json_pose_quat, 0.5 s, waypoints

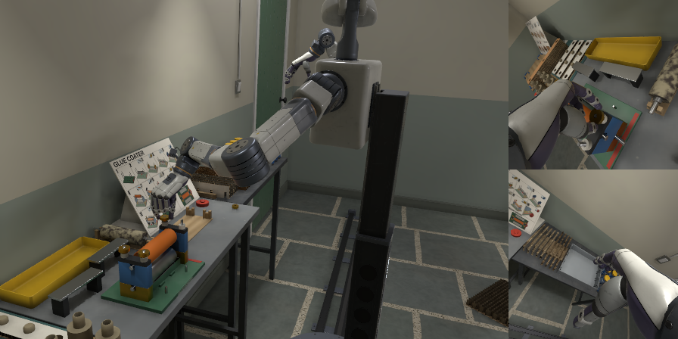R 340 -423 515, 0 0 -100, 100 0 0, 96, tips 15 -12 123, 21 106 124, 4 106 125, -13 107 122, -28 104 102. L 478 424 164, 0 0 -100, -42 -91 0, 5, tips 3 -33 125, 27 -62 126, 6 -44 69, -10 -42 62, -22 -40 57. Base. Camera -241 1412 701, 37 -88 -30, -91 -40 4
{"right": {"position": [0.340, -0.423, 0.515], "rotation": [0.000, -0.707, -0.707, 0.000], "gripper": 0.096, "thumb": [0.015, -0.012, 0.123], "index": [0.021, 0.106, 0.124], "middle": [0.004, 0.106, 0.125], "ring": [-0.013, 0.107, 0.122], "little": [-0.028, 0.104, 0.102]}, "left": {"position": [0.478, 0.424, 0.164], "rotation": [0.002, 0.977, -0.213, -0.001], "gripper": 0.005, "thumb": [0.003, -0.033, 0.125], "index": [0.027, -0.062, 0.126], "middle": [0.006, -0.044, 0.069], "ring": [-0.010, -0.042, 0.062], "little": [-0.022, -0.040, 0.057]}, "base": [0.000, 0.000, 0.000]}

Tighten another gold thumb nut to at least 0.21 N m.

{"right": {"position": [0.340, -0.422, 0.515]}, "left": {"position": [0.478, 0.425, 0.163], "gripper": 0.010, "thumb": [0.001, -0.029, 0.125], "index": [0.028, -0.066, 0.126], "middle": [0.006, -0.045, 0.069], "little": [-0.021, -0.040, 0.057]}}
